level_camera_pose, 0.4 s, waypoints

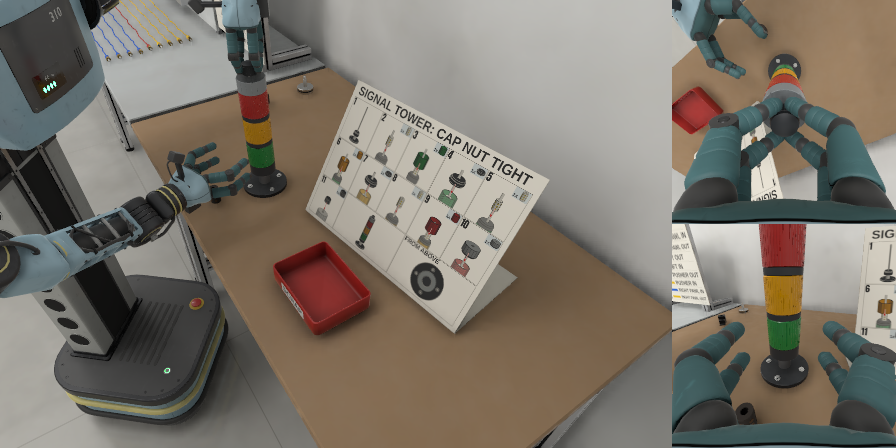R -227 570 774, 59 0 80, 80 0 -59, 76, tips 18 -46 131, 19 46 131, -19 46 131, -19 -46 131. L -170 394 851, 0 100 -1, 0 1 100, 1, tips 20 8 130, 19 -9 130, -19 -6 129, -19 8 130. Base. Camera 691, 0 70 72, 100 0 0
R443642444559500580580500441076t500500500i500500500m500500500r500500500 L458599463500600499500501600001t500500500i500500500m500500500r500500500 B500500500

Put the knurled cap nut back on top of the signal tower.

R443643444559500580580500441076 L457599463499600500577501563000t499494497i500510496m500508496r500492497
